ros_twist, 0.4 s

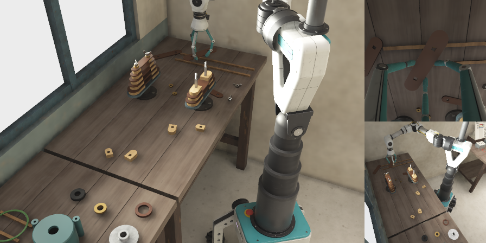R 182 -714 60, 0 0 -100, -36 93 0, 58, tips 0 -37 199, 29 18 199, -29 17 200. Base. Camera 546 1008 1051, -12 -77 -63, -98 17 -3

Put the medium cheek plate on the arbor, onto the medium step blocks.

twist: {linear: {x: 0.046, y: 0.202, z: 0.178}, angular: {x: -0.02, y: 0.01, z: 0.42}}
gripper: {position: 0.042}
thumb: {thumb_x: 0.000, thumb_y: 0.000, thumb_z: 0.000}
index: {index_x: 0.000, index_y: 0.000, index_z: 0.000}
middle: {middle_x: 0.000, middle_y: 0.000, middle_z: 0.000}
cmd_vel: {linear: {x: 0.000, y: 0.000}, angular: {z: 0.000}}
